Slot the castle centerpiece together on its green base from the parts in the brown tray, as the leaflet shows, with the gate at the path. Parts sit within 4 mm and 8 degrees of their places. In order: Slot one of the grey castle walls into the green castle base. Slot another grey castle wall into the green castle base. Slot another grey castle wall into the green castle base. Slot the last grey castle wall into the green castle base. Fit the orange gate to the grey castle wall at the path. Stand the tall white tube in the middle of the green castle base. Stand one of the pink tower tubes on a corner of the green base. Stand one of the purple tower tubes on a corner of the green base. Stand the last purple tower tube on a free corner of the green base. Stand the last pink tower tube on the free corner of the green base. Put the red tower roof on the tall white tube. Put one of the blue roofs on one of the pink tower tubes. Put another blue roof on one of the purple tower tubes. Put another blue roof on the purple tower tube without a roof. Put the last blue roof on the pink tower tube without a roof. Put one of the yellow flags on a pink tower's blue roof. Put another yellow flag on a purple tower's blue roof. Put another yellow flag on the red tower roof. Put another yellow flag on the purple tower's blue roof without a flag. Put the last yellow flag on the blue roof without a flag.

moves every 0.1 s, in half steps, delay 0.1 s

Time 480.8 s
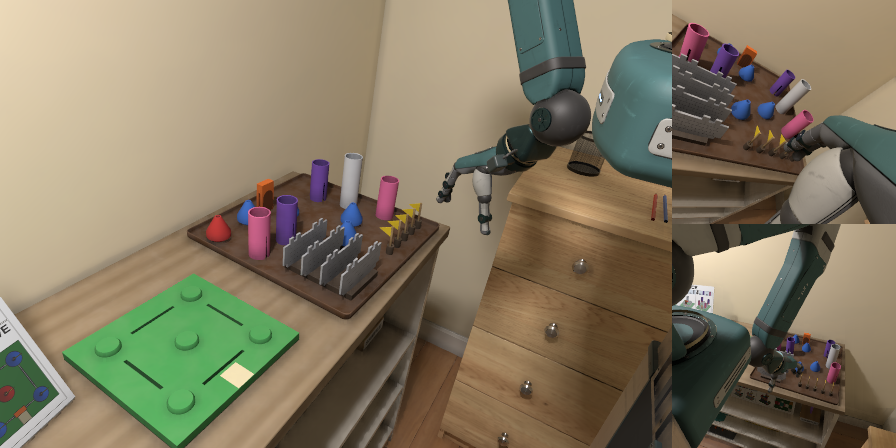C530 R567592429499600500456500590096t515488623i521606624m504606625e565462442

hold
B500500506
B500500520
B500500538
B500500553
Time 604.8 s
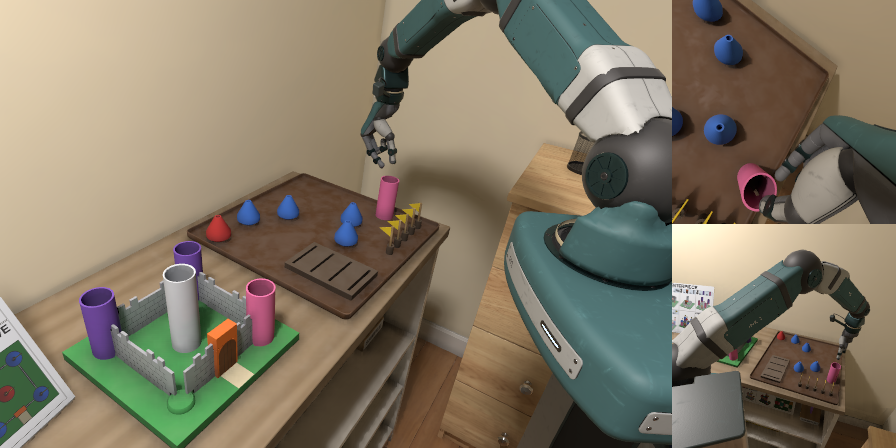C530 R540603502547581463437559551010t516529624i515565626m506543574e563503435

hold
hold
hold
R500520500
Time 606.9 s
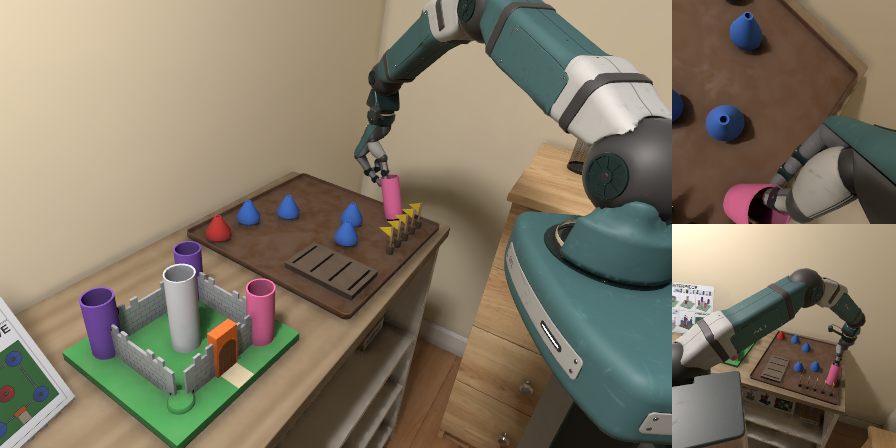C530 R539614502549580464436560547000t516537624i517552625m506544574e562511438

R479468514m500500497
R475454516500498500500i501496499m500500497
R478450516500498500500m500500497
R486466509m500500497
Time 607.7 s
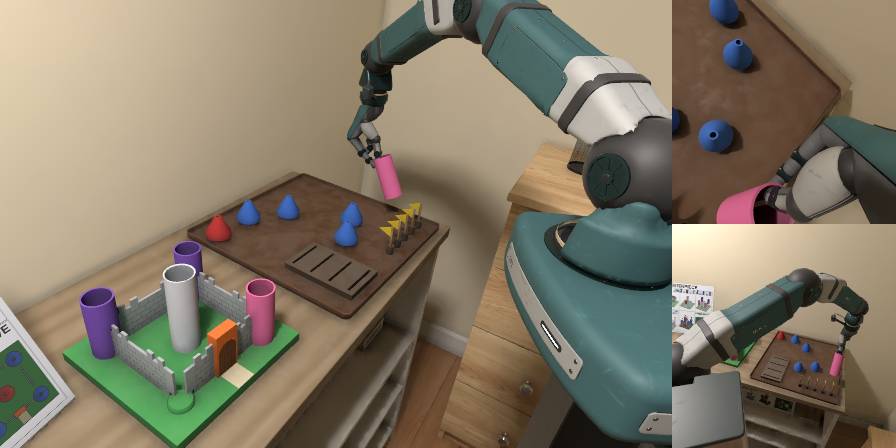C530 R534604506549580465434560545000t515538624i517551625m506544567e560511438

R483488464504500502500
R466478432507498504500
R453468405509496505500
R446466389511496506500
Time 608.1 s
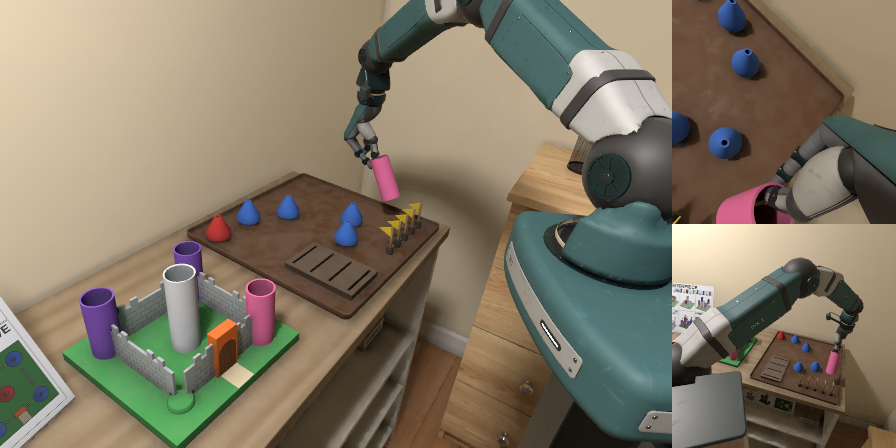C530 R531602499549581468434558547000t515538624i517551625m506544567e559503433

R441466380510494507500
R439466377510494507500
R438466374509492509500
R438470374509490509500
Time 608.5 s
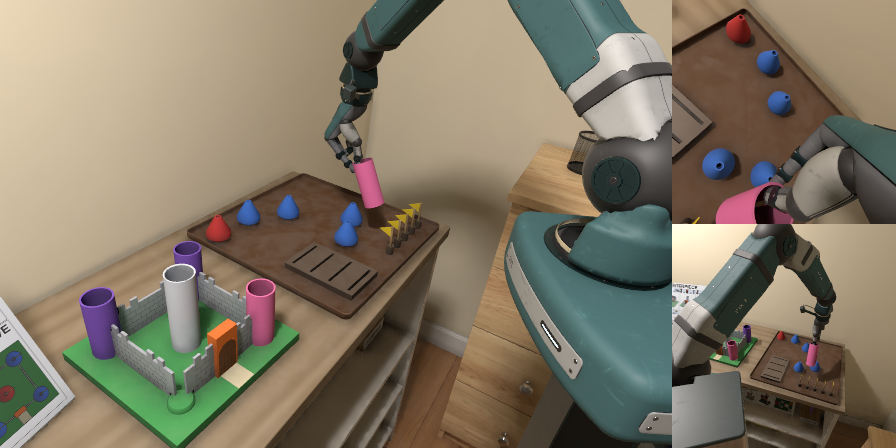C530 R517595472545586477428550548000t515538624i517551625m506544567e556480412

R437472371506488510500
R435472370506488510500
R435472370505486512500
R435472370505486512500
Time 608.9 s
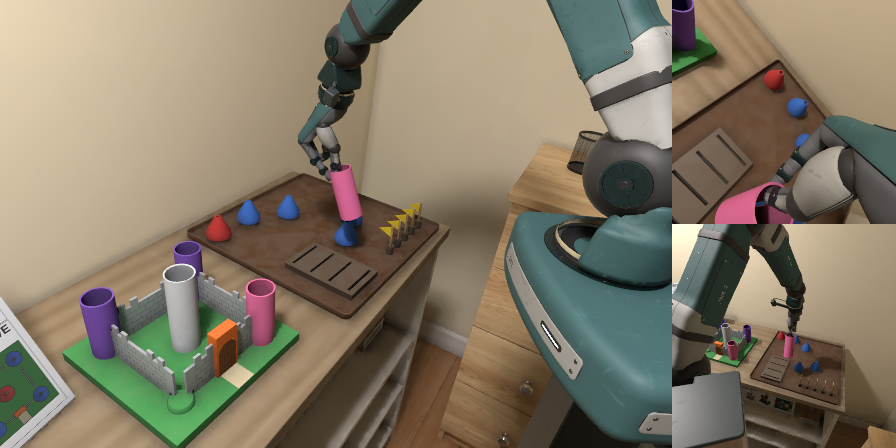C530 R504589446540591487420542544000t515538624i517551625m506544567e556470395

R434472369504484514500
R432472368504484514500
R432472368501482514500
R433474367500482513500
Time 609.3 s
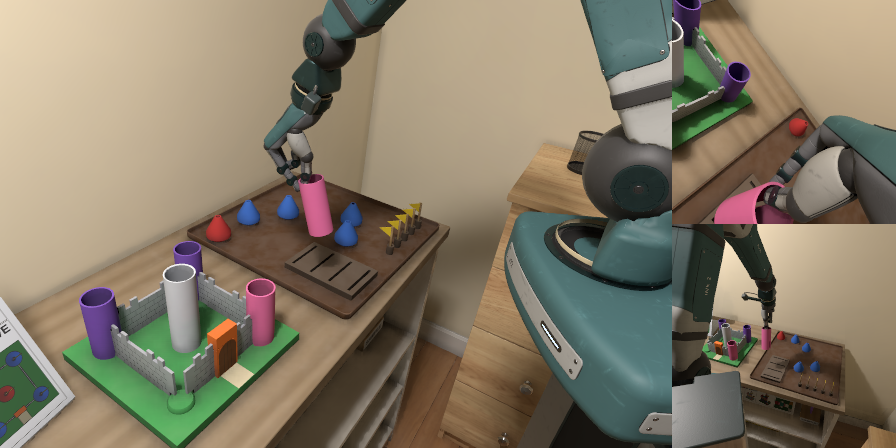C530 R493584424533594493413533536000t515538624i517551625m506544567e557466385

R433478367499482515500
R433484367499482515500
R432494364496482516500
R432504364494484515500t501504499i500496498
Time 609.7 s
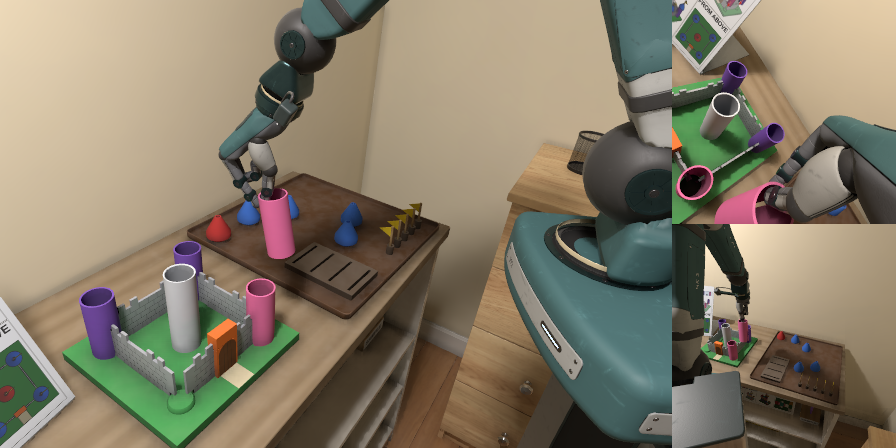C530 R479579398524597498406524524000t515538624i517551625m506544567e558463375

R433516367494484515500
R435524370492486514500
R441534380492488514500
R450542394493490512500
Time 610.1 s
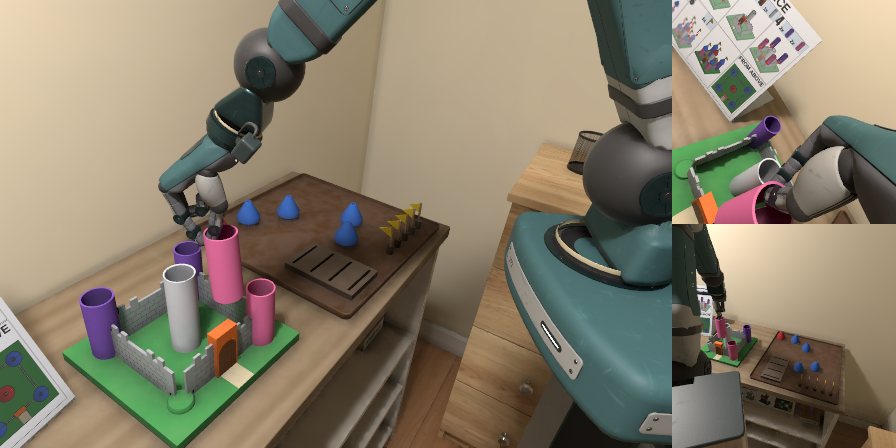C530 R466582372514599497402515513000t515538624i517551625m506544567e551466368

R460548418494492508500
R471546439494494506500
R484530466
hold
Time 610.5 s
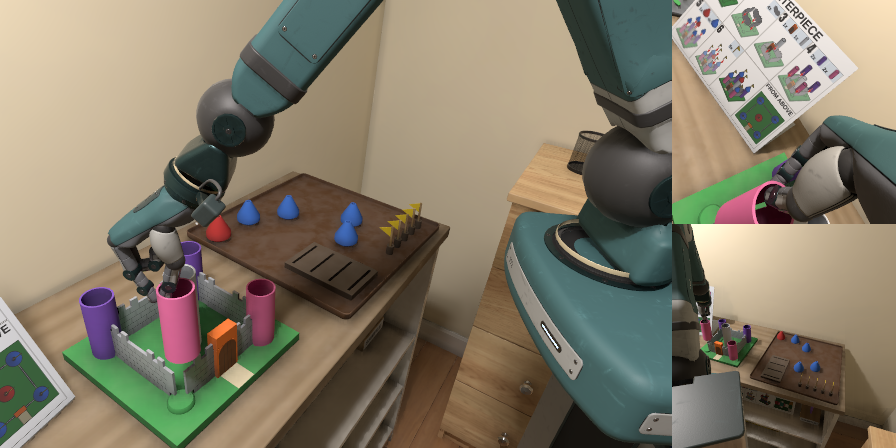C530 R457591355509599494401509506000t515538624i517551625m506544567e541472362

hold
hold
R500508496
R502516492
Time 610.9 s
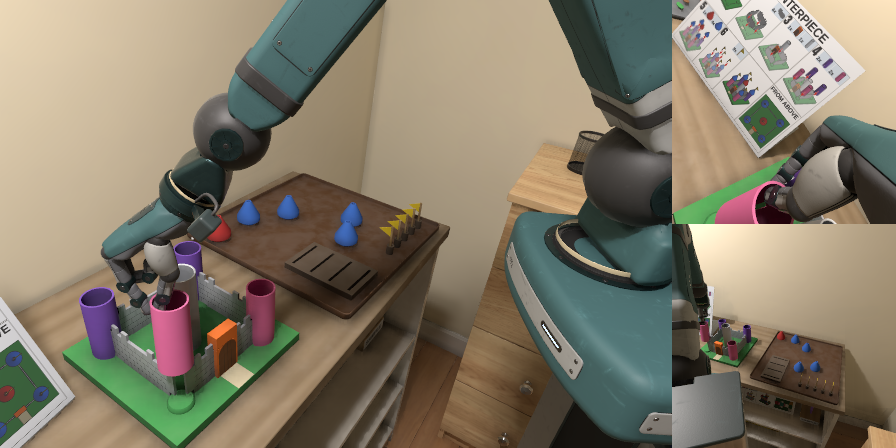C530 R456592354508599493401508506000t515538624i517551625m506544567e540472362

R503520495
R501520498
R500520500
R500520500
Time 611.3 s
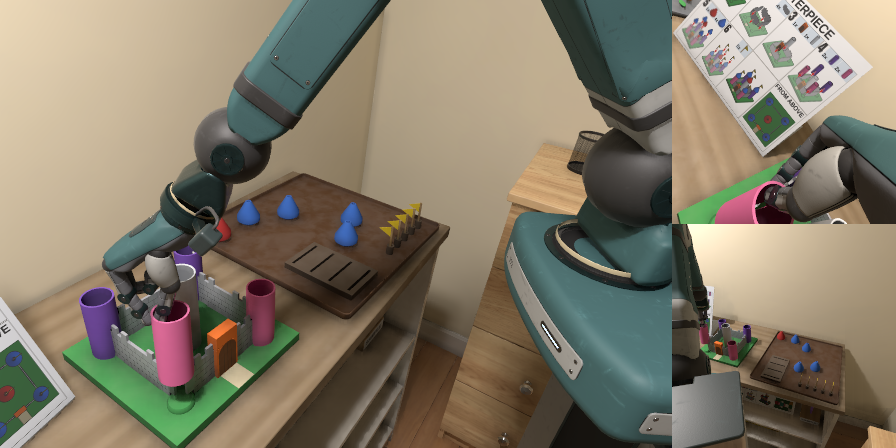C530 R457596353508599493401508506000t515538624i517551625m506544567e538474361

R499522497500498500500
R499526497
R500532496
R500536496
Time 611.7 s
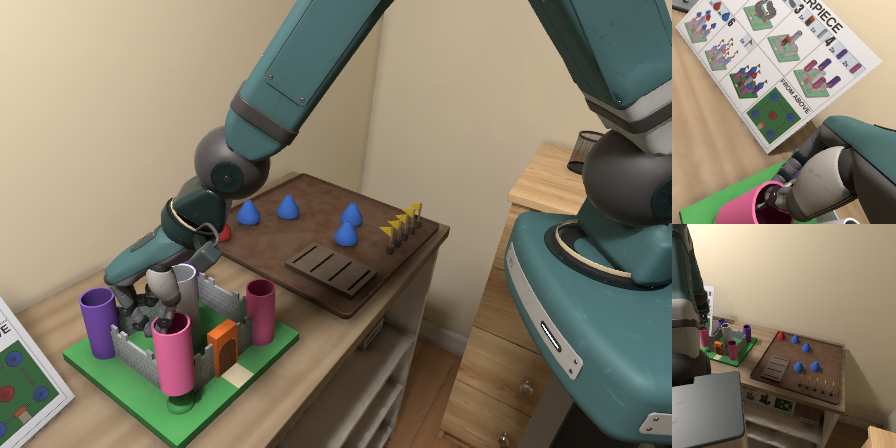C530 R457601352508599493400508505000t515538624i517551625m506544567e535476361

R500534496
R501530498
R500526500
R500522500
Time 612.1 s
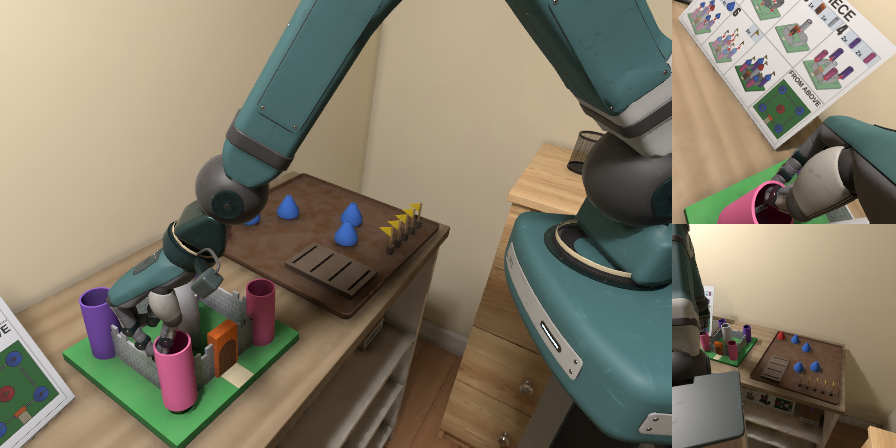C530 R457609351508599493400509505000t515538624i517551625m506544567e530481360

hold
hold
hold
R500502500t501501500i500499500
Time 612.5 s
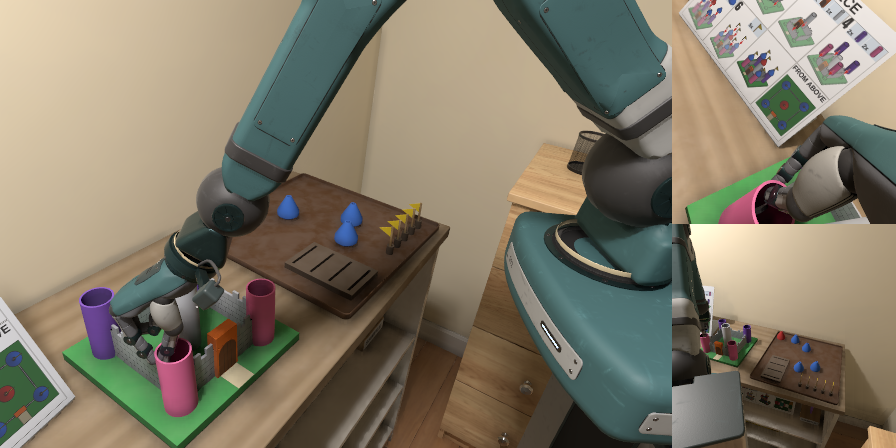C530 R457611351508599493400508505000t515538624i517550624m506544567e529482360

Rt500499500i500501500
Rt500498500i500502500
Rt500496500i500504500
Rt500492500i499511500m500500502
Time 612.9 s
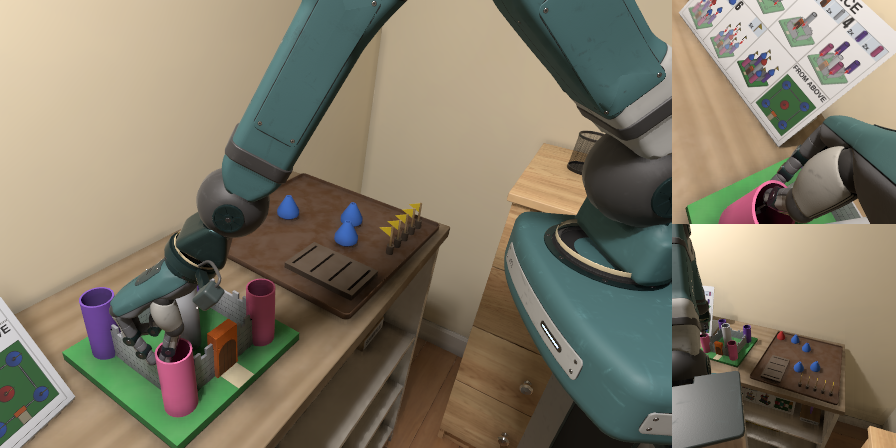C530 R457611351508599493400508505000t515536624i517553625m506544567e529482360

hold
Rt500496500i499508500m500500502
Ri499504501m500500502
Rm500500502
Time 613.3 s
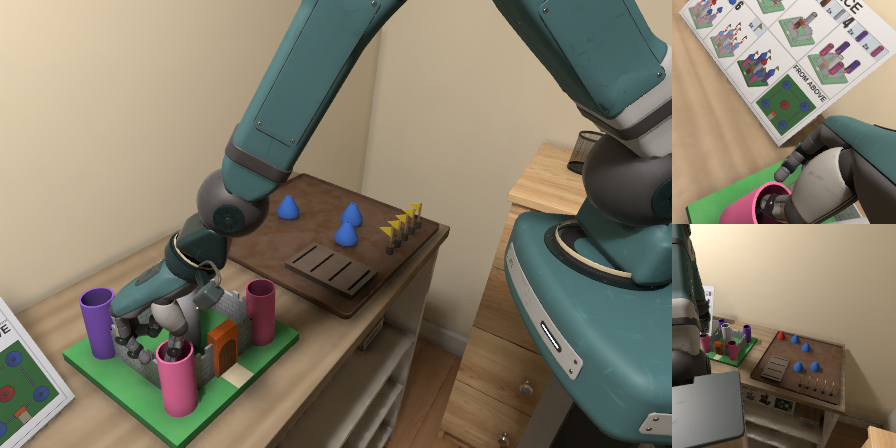C530 R457611351508599493400508505009t515529624i516564625m506544569e529482360

Rm500500502
Rm500500502
Rm500500502
Rm500500502
R500490500m500500502
R500476500m500500502
R500458500
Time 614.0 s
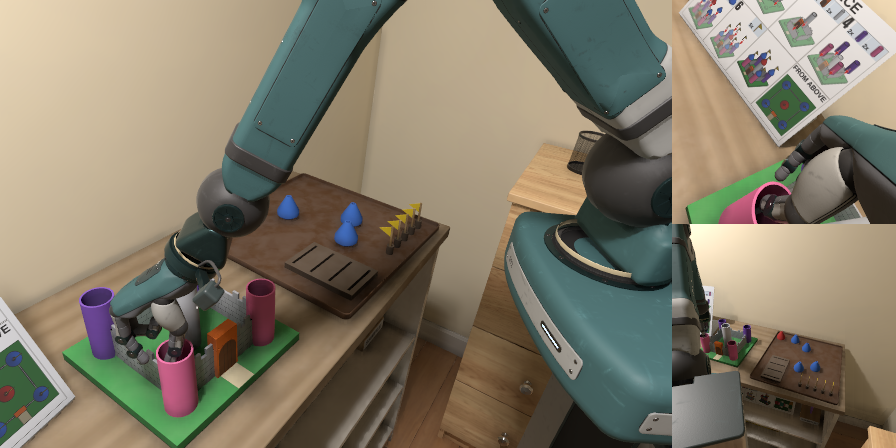C530 R457610351508599493400508505009t515529624i515564626m506543573e530481360

R502442501
R500446500
R500472500
hold
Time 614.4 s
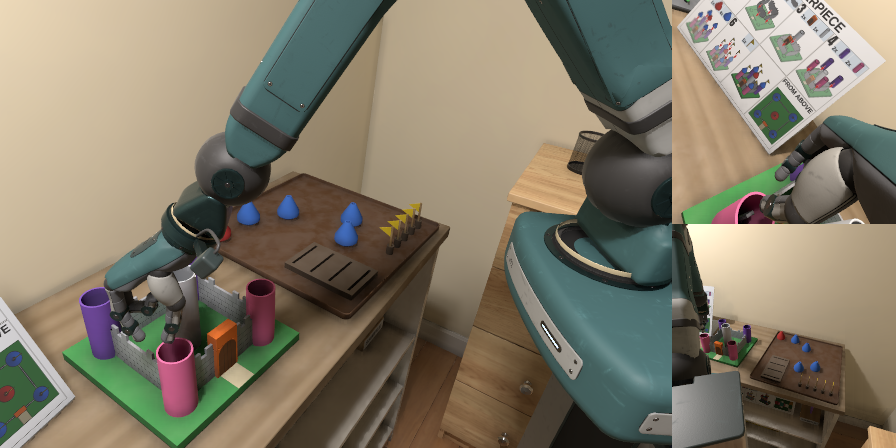C530 R457600351508599493400508505009t515529624i515564626m506543574e536476361

hold
hold
Rt500499500i500502500m500500501
Rt499490502i500512502m499501512
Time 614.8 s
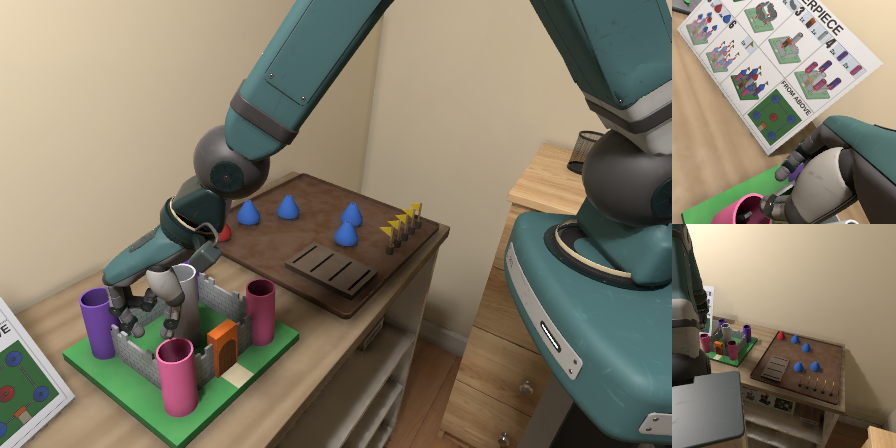C530 R457600351508599493400508505009t515529624i515564626m506543574e536476361

Rt499476502i501524502m498510532
Rt500467500i504533499m498538546
Rt501469497i503527497m498559536
Ri505517497m500544518
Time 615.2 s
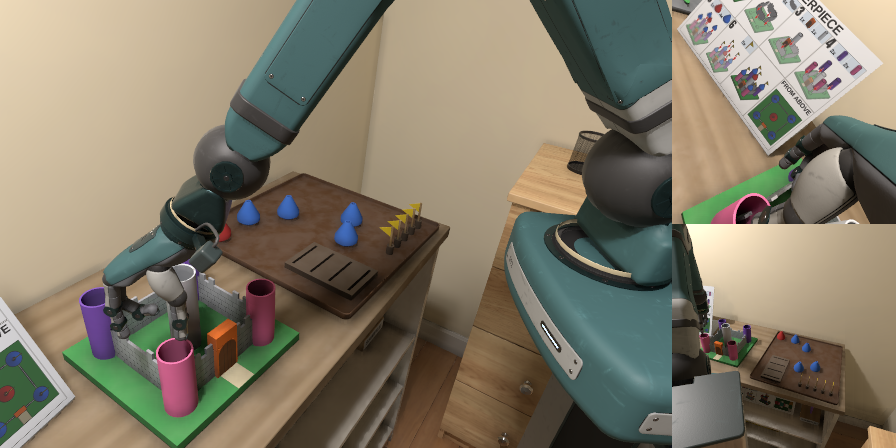C530 R457600351508599493400508505049t515507626i517589628m504554608e536476361

Ri503507498m501525502
Rm500511499
hold
Rm500504500
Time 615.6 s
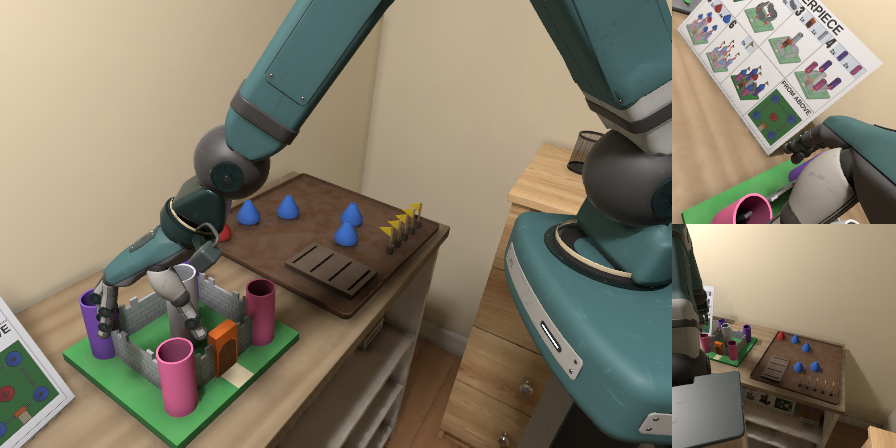C530 R457600351508599493400508505096t516488623i521603625m504602625e536476361

hold
R501498503t500506501i500498500m500496500
R498496529500504500500t500516501i500489500m500488500
R497494562502510501500t499515501i500491500m500488500
R494492592502516501500t499507500i500493499m500488500
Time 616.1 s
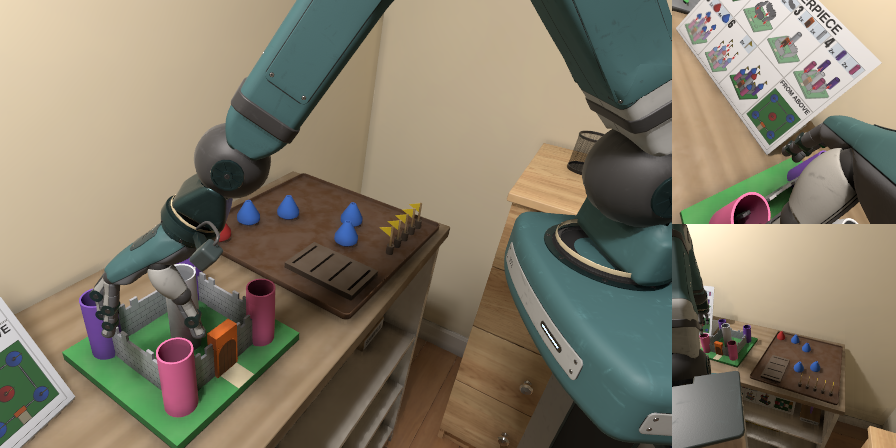C530 R457599353508599493401508506089t516495624i521598627m504601625e536476362

R493492612504520502500t500504500i500499499m500495500
R492494625504522502500t500502500i500497500m500496500
R492500634504522502500t500505500i500499500m500499500
R493508637505522503500t500501500i500498500m500498500
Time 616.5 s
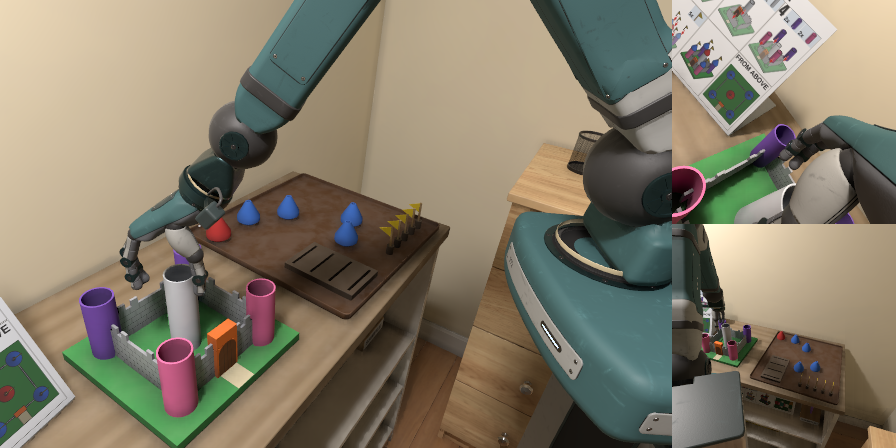C530 R455598378506600494403507521070t515505624i521590626m504590625e536476372

R492518638505522503500t500503500
R492526638505522503500t500499500
R493532637505520503500
R494536635505518503500
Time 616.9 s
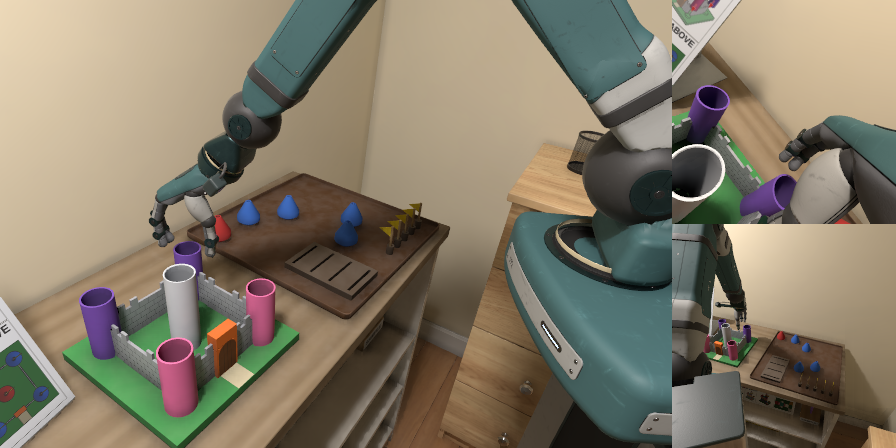C530 R453601402503600495406505535066t515507624i521589625m504589625e534480381

R496538636505518503500t500499500
R494540635505518503500
R493540632504516502500
R493540623504514500500
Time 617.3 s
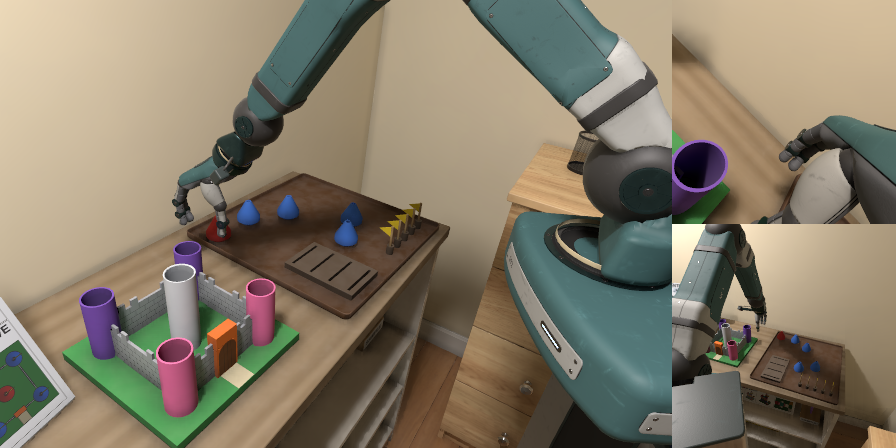C530 R452609429502600498412503547068t515506624i521589625m504589625e530489394

R495538611505512503500
R497534596505510503500
R498528580504508502500
R500518552
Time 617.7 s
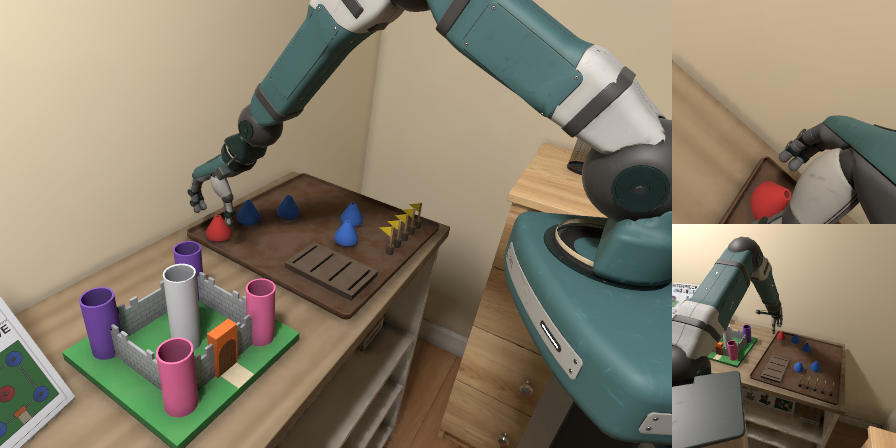C530 R450616452501600500416501555068t515506624i521589625m504589625e528501405

R500506521502502501500
hold
hold
R499526502
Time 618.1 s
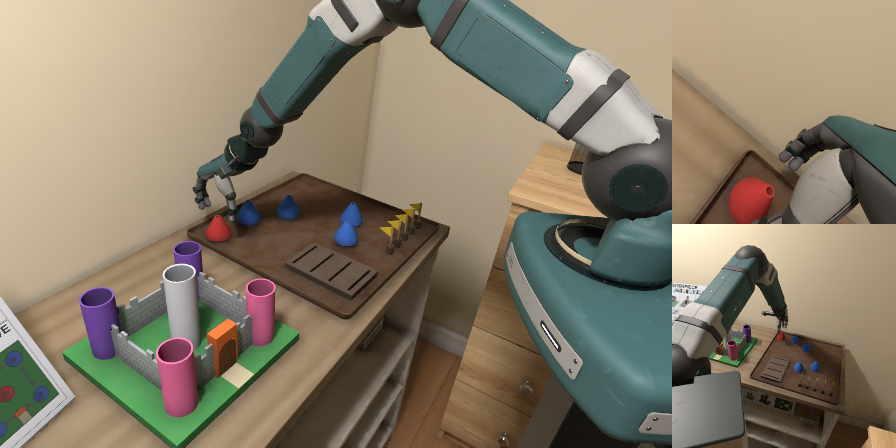C530 R450619459501600501418500557068t515506624i521589625m504589625e527505408

R499550502
R500560500
R500552500
R500534500
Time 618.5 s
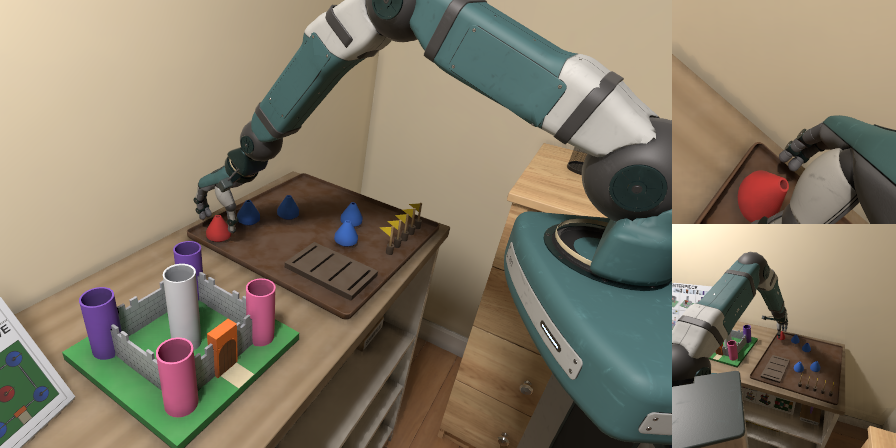C530 R450627459501600501418500557068t515506624i521589625m504589625e525510410

R500516500
hold
hold
Rt500504500i500496500m500495500
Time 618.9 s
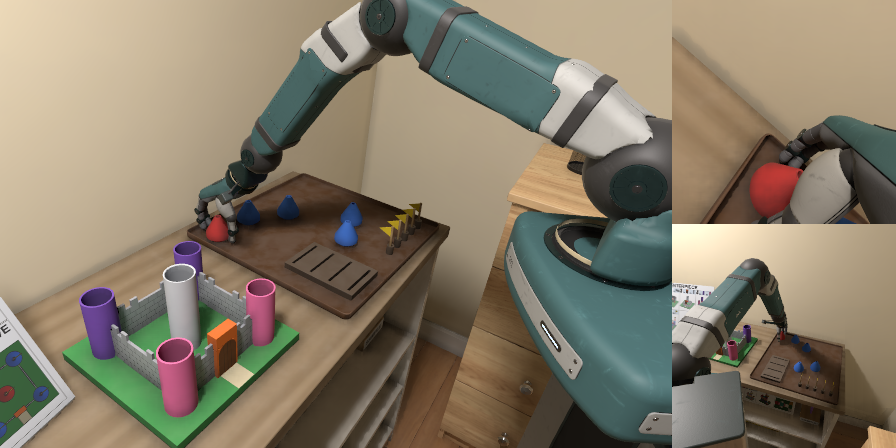C530 R450631459501600501418500557068t515506624i521589625m504589625e524514411

R500500500
Rt500504500i500496500m500495500
Rt500504500i500495500m500495500
Rt500504500m500495500
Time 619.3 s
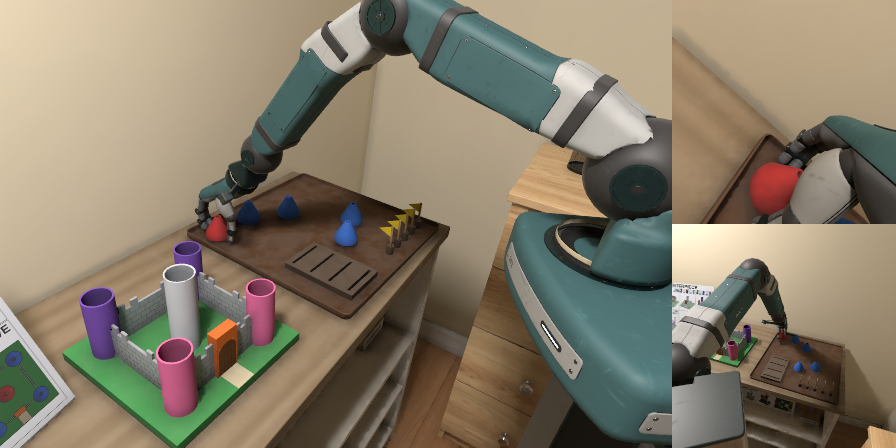C530 R450631459501600501418500557059t515510624i521584625m504583625e524514411

Rt500504500i500495500m500495500
Rt500504500i500495500m500495500
Rt500504500i500495500m500495500
Rt500504500i500495500m500495500
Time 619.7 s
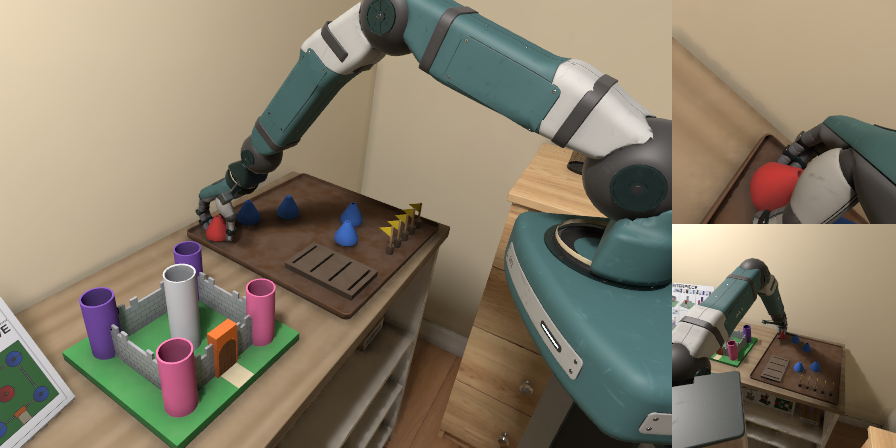C530 R450631459501600501418500557048t515514625i521578626m504577625e524514411

Rt500501500i500499500m500499500
Rt500505499i500498499
Rt500506499
R500498500t500506499i500496499m500498499
R500488500i500496500m500497499
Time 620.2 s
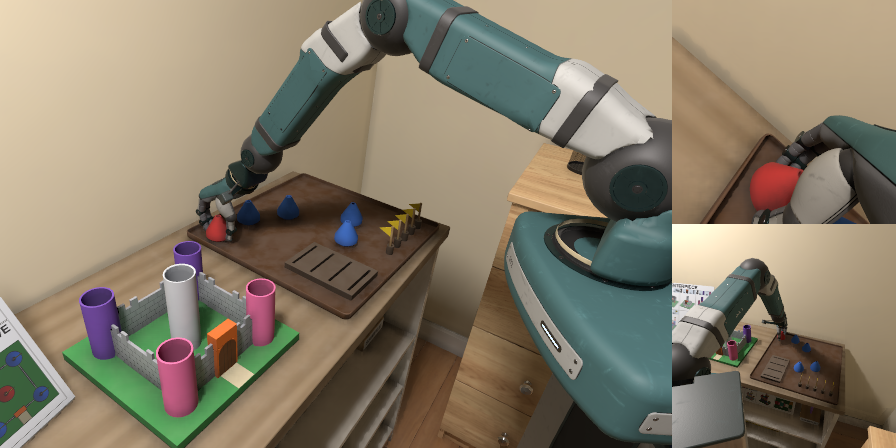C530 R450631459501600501418500557047t515515624i521577625m504576626e524514411

R501476498t500505500
R501466498
R500464500
R499474502
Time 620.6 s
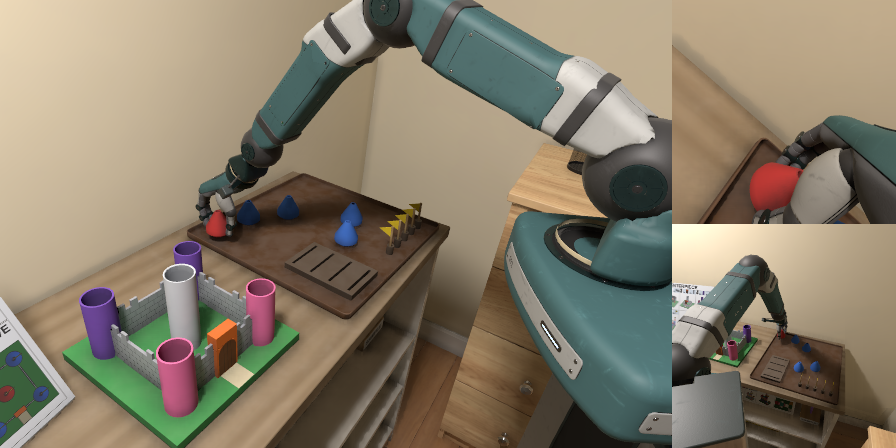C530 R450626459501600501418500557046t515515624i521577625m504575625e526509409

hold
hold
hold
R504482468500496500500
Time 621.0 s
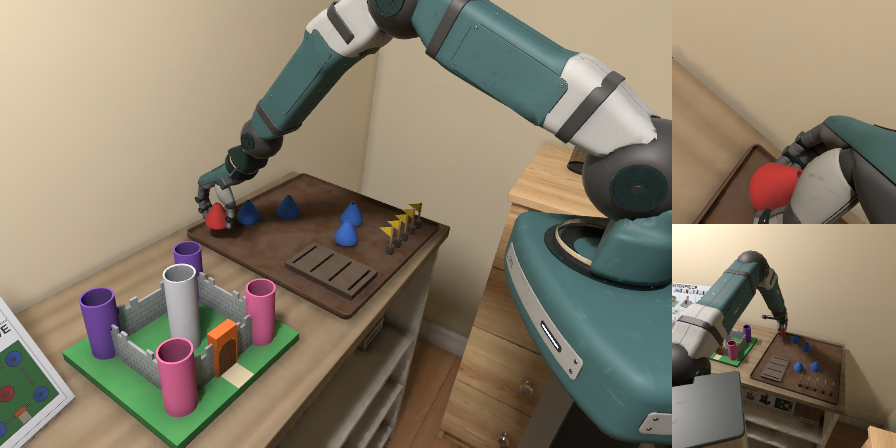C530 R450624459501600501418500557046t515515624i521577625m504575625e526508409

R505460435500490500500
R508442409502486501500
R509436394500484500500
R507430384500482500500
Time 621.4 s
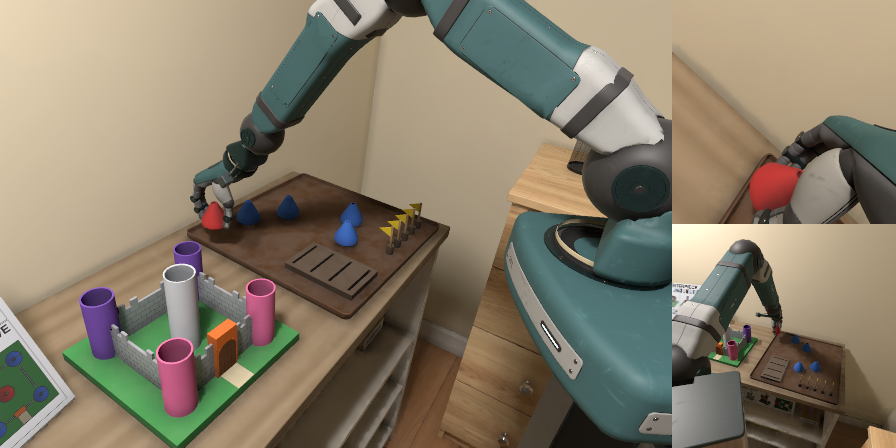C530 R451617448500600502414499552046t515515624i521577625m504575625e527499403

R507428377498480499500
R508430370498480499500
R510436367498478499500
R509442364500476500500
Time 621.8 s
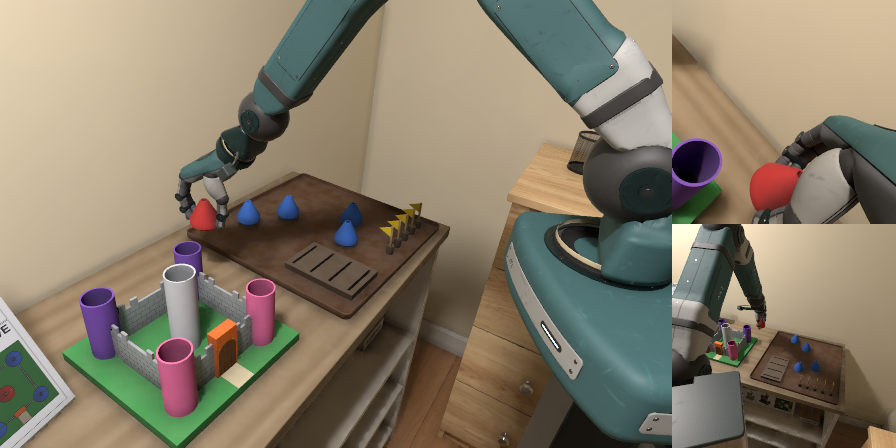C530 R453601420500600502407499538046t515515624i521577625m504575625e535480386

R508452362500474500500
R508464366498476499500
R507476377498478499500
R505490396498480499500
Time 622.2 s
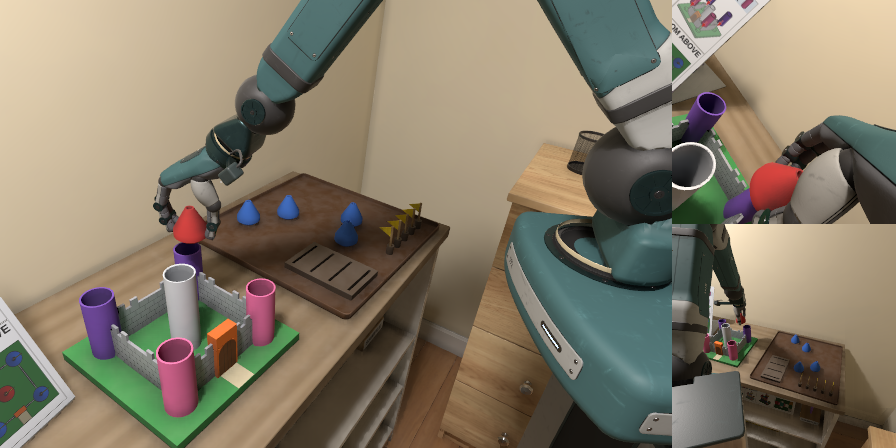C530 R456592393499600503402498521046t515515624i521577625m504575625e541472375

R504500416500482500500
R502504449
R501502478
R499500493498500499500
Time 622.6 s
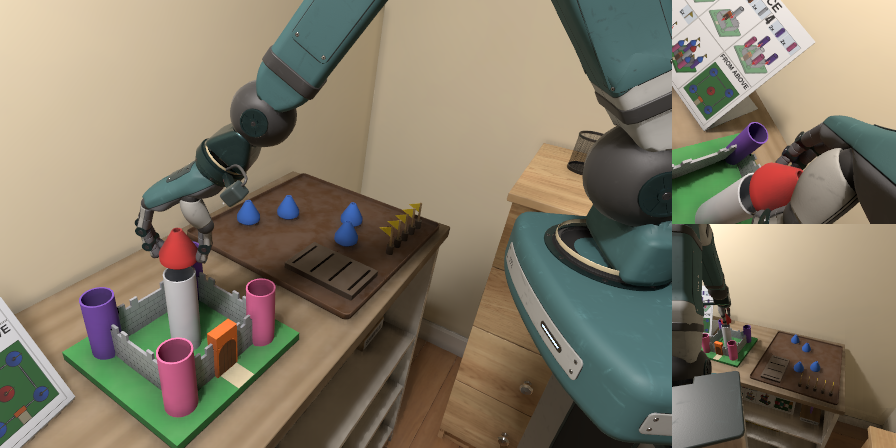C530 R456591380499600503401498511046t515515624i521577625m504575625e542471371

hold
hold
hold
hold
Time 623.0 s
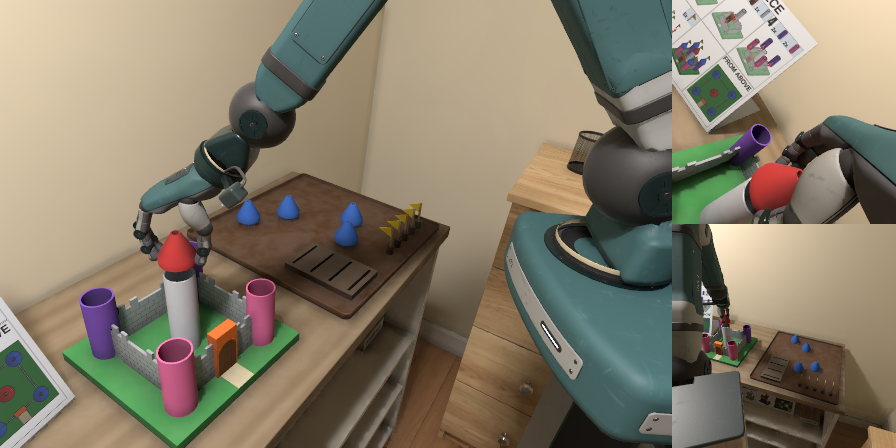C530 R456591379499600502401499511046t515515624i521577625m504575625e542471371

R499510502498502499500
R497518501
R497520501498502499500
R499518502
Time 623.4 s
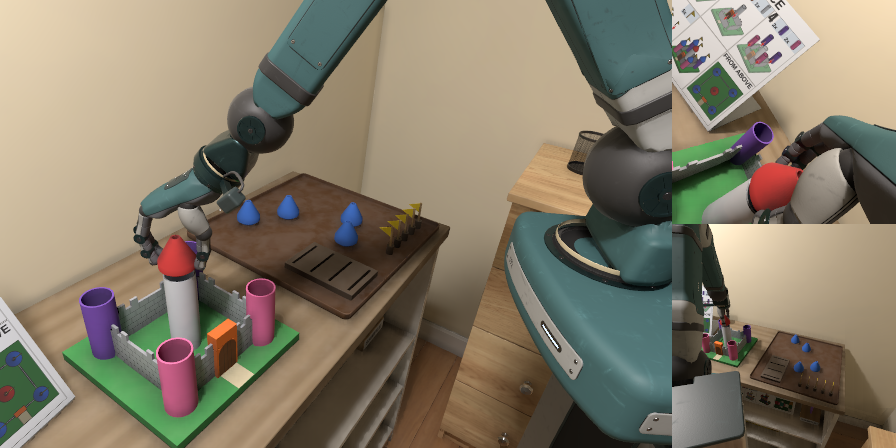C530 R456594379500600501401499513046t515515624i521577625m504575625e540473371

R502518501
R500516500
R500510500
hold
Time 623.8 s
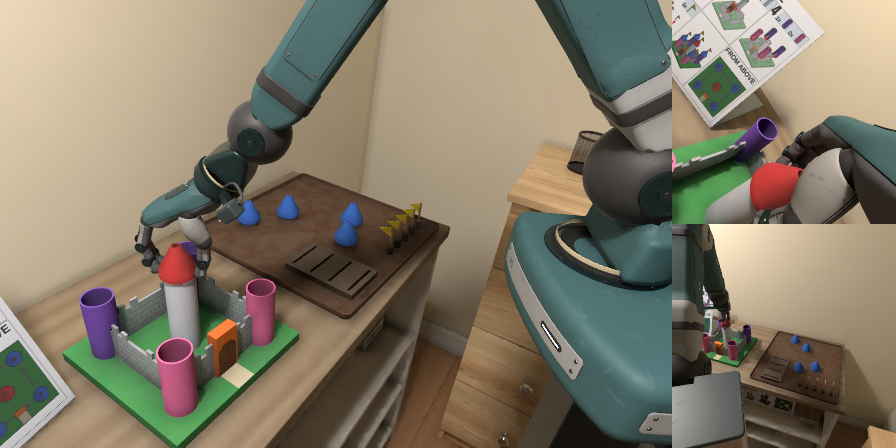C530 R456597379500600501401499513046t515515624i521577625m504575625e538474371

hold
Rt501503500i500498500m500499500
Rt499500500i500499500m500499500
Rt500498500i500502500m500502500
Rt500496500i500505500m500505500
R500502500t500492500i500510500m500511500
Rt500494500i500508500
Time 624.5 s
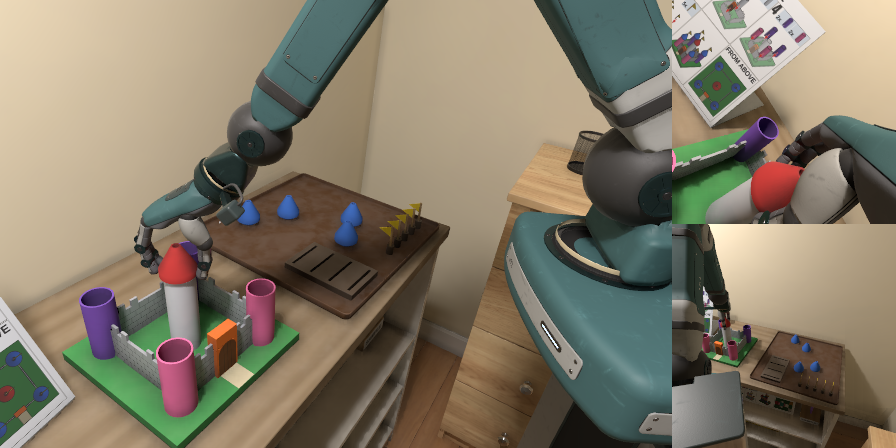C530 R456597379500600501401500513053t515511625i521580625m504579625e538475371

Rt500497500i500504500
hold
hold
hold
R500480500
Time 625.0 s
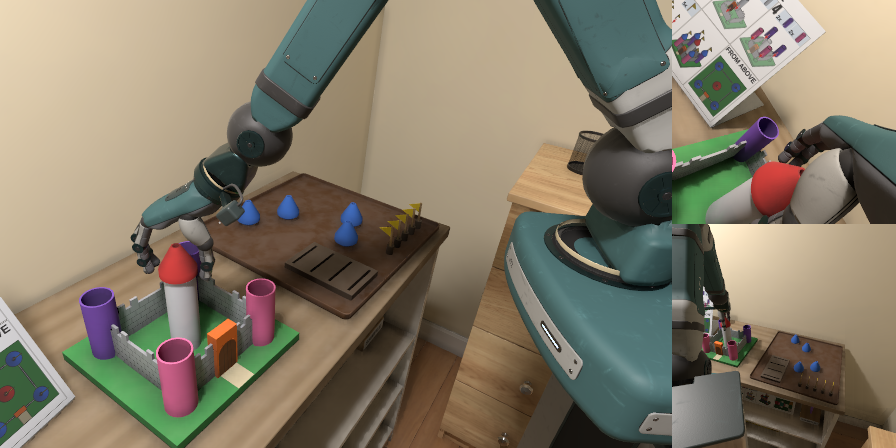C530 R456597379500600501401499513064t515507625i521586625m504586625e538475371

R501462503t500498500i500502500m500502500
R502446510500502500500
R503444524500506500500
R502464560500512500500
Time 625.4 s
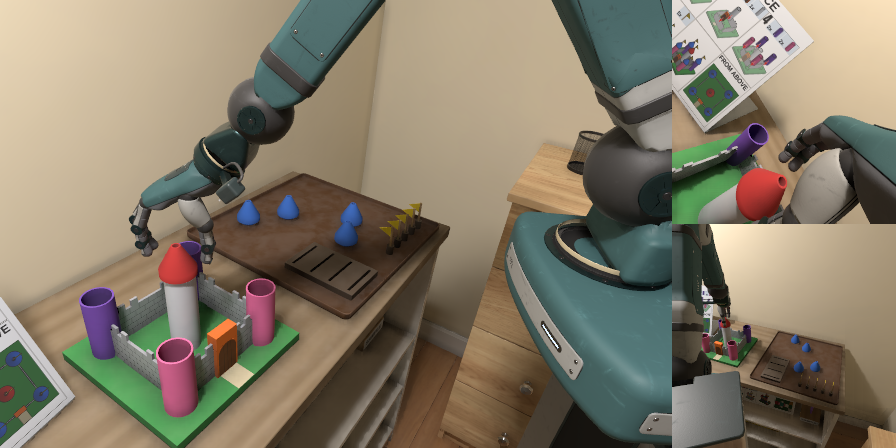C530 R456589381499600501401499514067t515505625i521588625m504588625e542471371

R506492596500520500500
R508514622501524498500
R509524632501526498500
R509530636500526500500
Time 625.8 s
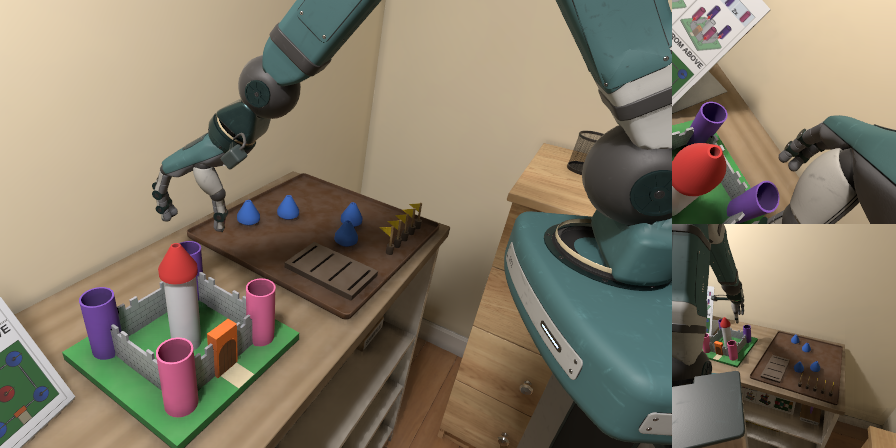C530 R457588401500600501404500528068t515505625i521588625m504588625e544471376

R510534639500526500500
R510540639500526500500
R511546637502524501500
R512550635502522501500
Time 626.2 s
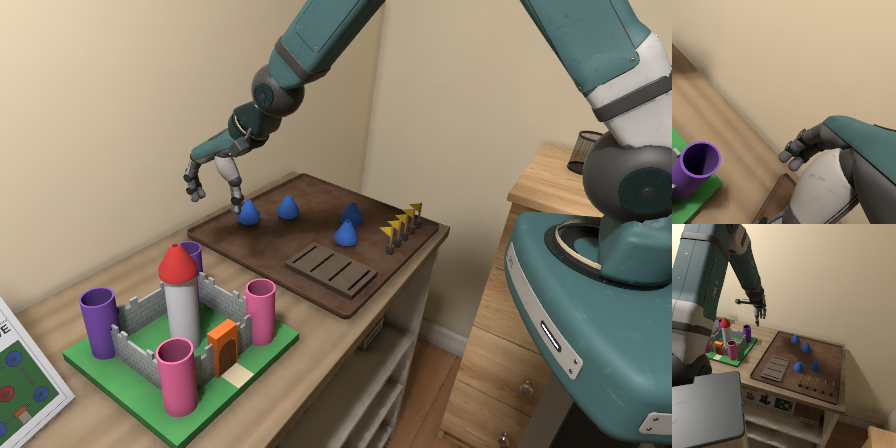C530 R459597431501600500412500547068t515505625i521588625m504588625e539480392

R511552633502520501500
R512556631502520501500
R510558626502518501500
R510558617502516501500
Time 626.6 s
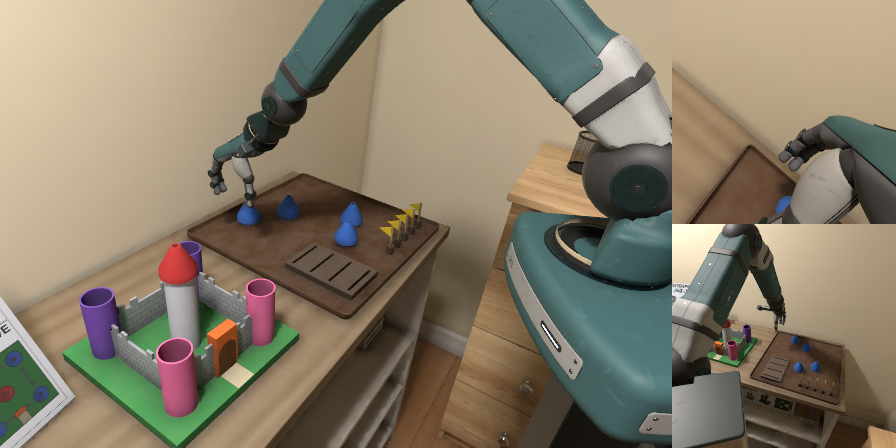C530 R461608457501600500420501560068t515505625i521588625m504588625e535492406

R510554605502514501500
R508546591502512501500
R507536572502510501500
R505522541
